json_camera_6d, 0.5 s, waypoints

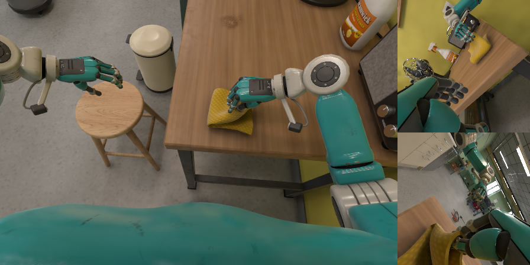R 70 -50 403, -37 30 88, -93 -21 -32, 0, tips 11 24 84, 15 33 83, 2 31 84, -9 29 80, -18 30 73. L -190 -92 410, 27 24 93, -93 32 19, 42, tips 10 -5 82, 14 -57 83, 3 -57 83, -8 -57 80, -18 -58 72. Camera 414, 0 -41 -91
{"right": {"position": [0.070, -0.050, 0.403], "rotation": [-0.086, 0.930, -0.357, -0.925, -0.208, -0.317], "gripper": 0.000, "thumb": [0.011, 0.024, 0.084], "index": [0.015, 0.033, 0.083], "middle": [0.002, 0.031, 0.084], "ring": [-0.009, 0.029, 0.080], "little": [-0.018, 0.030, 0.073]}, "left": {"position": [-0.190, -0.092, 0.410], "rotation": [0.253, 0.917, -0.309, -0.928, 0.320, 0.192], "gripper": 0.042, "thumb": [0.010, -0.005, 0.082], "index": [0.014, -0.057, 0.083], "middle": [0.003, -0.057, 0.083], "ring": [-0.008, -0.057, 0.080], "little": [-0.018, -0.058, 0.072]}}

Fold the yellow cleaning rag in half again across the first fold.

{"right": {"position": [0.007, -0.060, 0.396], "rotation": [-0.103, 0.932, -0.348, -0.994, -0.109, 0.003], "gripper": 0.000, "thumb": [0.014, 0.055, 0.067], "index": [0.011, 0.016, 0.074], "middle": [0.004, 0.021, 0.078], "ring": [-0.009, 0.029, 0.080], "little": [-0.018, 0.030, 0.072]}, "left": {"position": [-0.190, -0.092, 0.410], "rotation": [0.253, 0.917, -0.309, -0.928, 0.320, 0.192], "gripper": 0.042, "thumb": [0.010, -0.004, 0.082], "index": [0.014, -0.057, 0.083], "middle": [0.002, -0.057, 0.083], "ring": [-0.008, -0.057, 0.080], "little": [-0.018, -0.059, 0.072]}}
